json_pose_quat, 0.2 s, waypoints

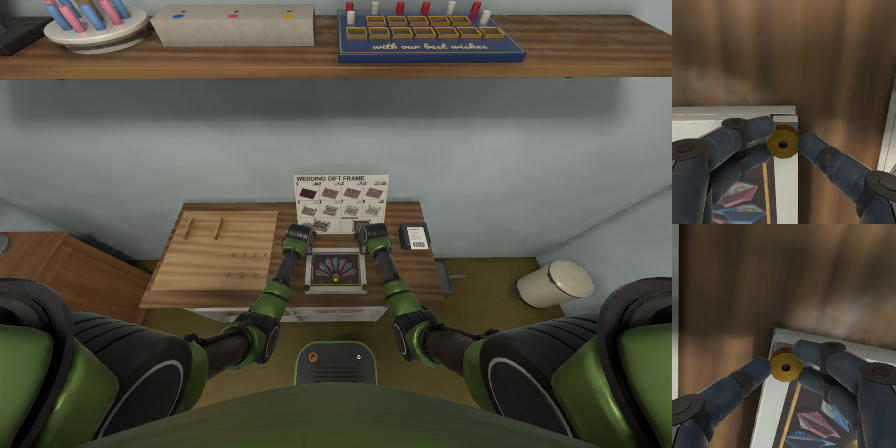R 570 -118 869, -4 -1 -100, -95 -31 5, 17, tips 0 -18 146, 12 15 146, -12 17 147. L 568 121 868, -4 1 -100, 99 -11 -4, 18, tips 0 19 146, 12 -15 146, -12 -16 147. Base. Head 0 57. Camera 124 0 1786, 53 0 -85, 0 -100 0
{"right": {"position": [0.570, -0.118, 0.869], "rotation": [0.019, 0.809, -0.587, -0.014], "gripper": 0.017, "thumb": [0.000, -0.018, 0.146], "index": [0.012, 0.015, 0.146], "middle": [-0.012, 0.017, 0.147]}, "left": {"position": [0.568, 0.121, 0.868], "rotation": [0.017, -0.746, -0.666, 0.013], "gripper": 0.018, "thumb": [0.000, 0.019, 0.146], "index": [0.012, -0.015, 0.146], "middle": [-0.012, -0.016, 0.147]}, "base": [0.000, 0.000, 0.000], "head": [-0.002, 1.001]}

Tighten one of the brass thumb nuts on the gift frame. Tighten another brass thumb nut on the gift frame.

{"right": {"position": [0.570, -0.118, 0.868], "gripper": 0.029, "thumb": [0.000, -0.025, 0.146], "index": [0.012, 0.023, 0.146], "middle": [-0.012, 0.024, 0.147]}, "left": {"position": [0.569, 0.121, 0.868], "rotation": [0.014, -0.744, -0.668, 0.015], "gripper": 0.030, "thumb": [0.000, 0.026, 0.145], "index": [0.012, -0.023, 0.146], "middle": [-0.012, -0.024, 0.146]}}
